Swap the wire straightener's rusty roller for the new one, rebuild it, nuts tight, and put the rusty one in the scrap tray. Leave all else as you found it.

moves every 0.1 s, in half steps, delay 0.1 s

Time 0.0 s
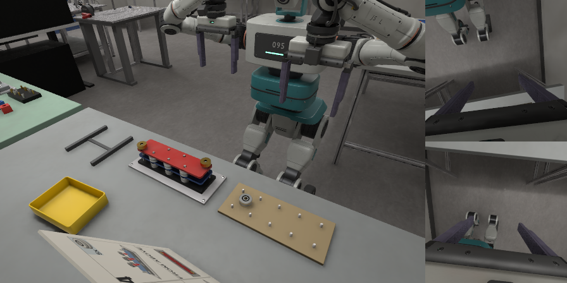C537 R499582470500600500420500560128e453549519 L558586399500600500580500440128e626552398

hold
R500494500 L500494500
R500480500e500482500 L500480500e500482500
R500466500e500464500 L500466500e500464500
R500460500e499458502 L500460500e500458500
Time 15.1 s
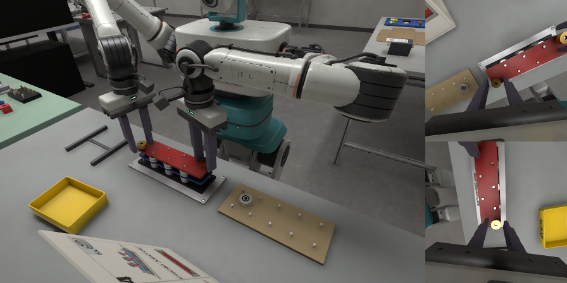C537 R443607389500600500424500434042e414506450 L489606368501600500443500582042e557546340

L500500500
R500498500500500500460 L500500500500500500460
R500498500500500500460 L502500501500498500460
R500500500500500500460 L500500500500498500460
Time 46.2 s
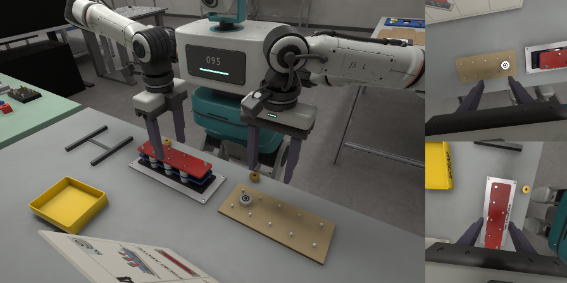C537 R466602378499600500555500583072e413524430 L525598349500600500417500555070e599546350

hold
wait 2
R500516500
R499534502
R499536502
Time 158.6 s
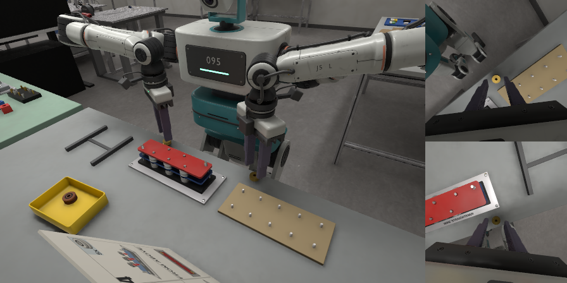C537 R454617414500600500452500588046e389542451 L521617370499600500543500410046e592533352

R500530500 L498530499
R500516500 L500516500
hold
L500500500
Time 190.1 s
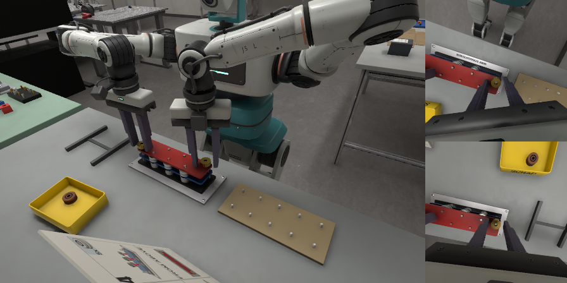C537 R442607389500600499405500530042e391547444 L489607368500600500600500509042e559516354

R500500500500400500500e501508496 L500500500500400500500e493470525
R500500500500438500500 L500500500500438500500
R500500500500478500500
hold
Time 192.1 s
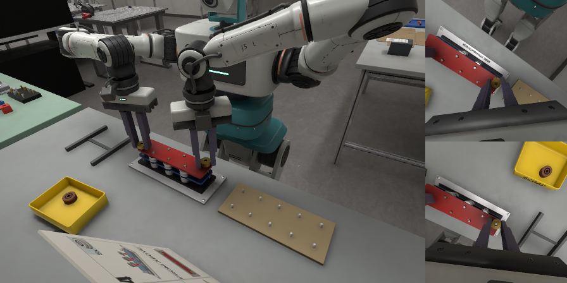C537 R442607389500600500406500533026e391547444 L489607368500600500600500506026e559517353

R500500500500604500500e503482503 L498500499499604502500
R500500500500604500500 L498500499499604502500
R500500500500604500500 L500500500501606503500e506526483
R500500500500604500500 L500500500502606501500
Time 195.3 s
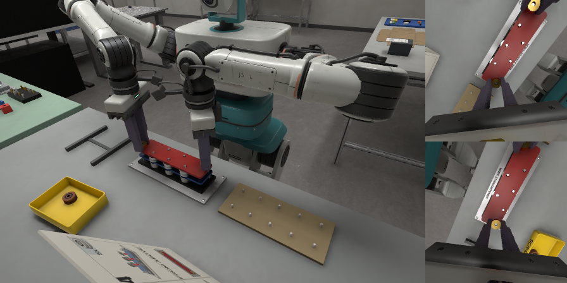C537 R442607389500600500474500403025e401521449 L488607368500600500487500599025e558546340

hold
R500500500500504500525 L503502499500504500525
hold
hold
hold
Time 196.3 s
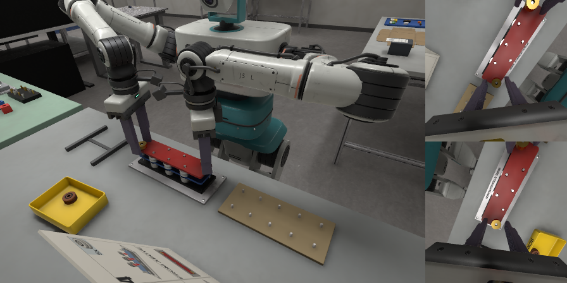C537 R442606389501600500472500404050e401520450 L489606368500600500489500599050e558545340

R498428516 L508434501
R496416535 L522420499
R493426561 L543422498e538466511
R492446582 L562438498
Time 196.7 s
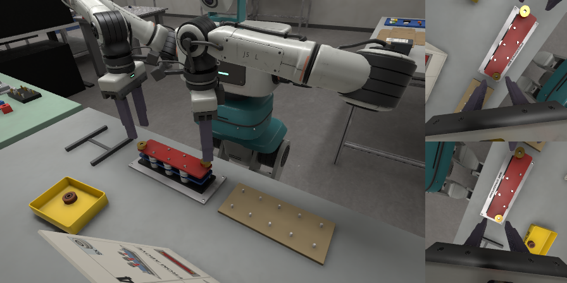C537 R442591395501600499472499404073e401515460 L492592368500600500488500599075e563539342

R493464574502500501500 L558458497
R495478551 L541476497
R498492525 L520490497
R499498508
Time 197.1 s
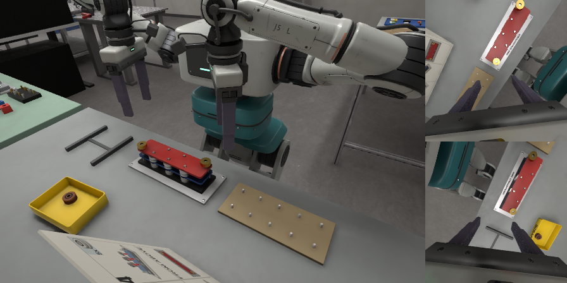C537 R441584408500600499472499404090e398515470 L502584367499600500488500599090e571537343

L500500500
hold
hold
hold
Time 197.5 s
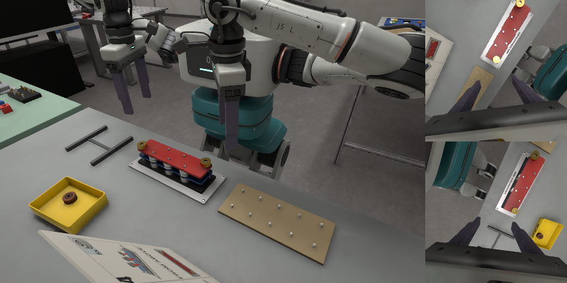C537 R440583409500600500472500404090e398515471 L503583367500600500489500599090e571537343

hold
hold
hold
hold
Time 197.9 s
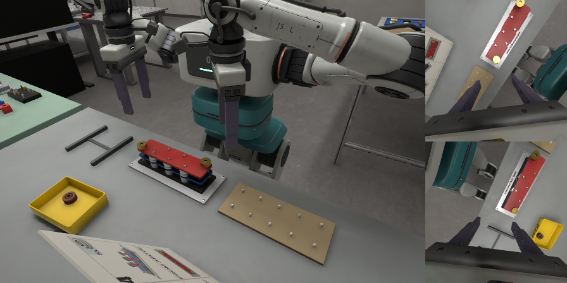C537 R440583409500600500472500404090e398515471 L503583367500600500488500599090e571537343

hold
hold
hold
hold
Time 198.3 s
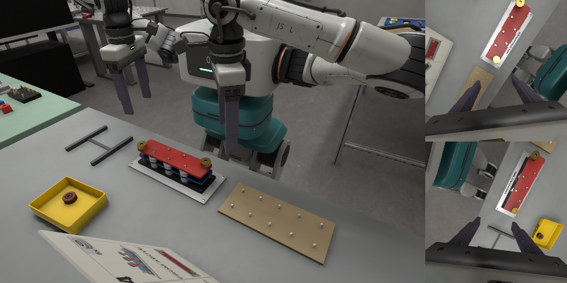C537 R440583409500600500472500404090e398515471 L503583367500600500488500599090e571537343

done
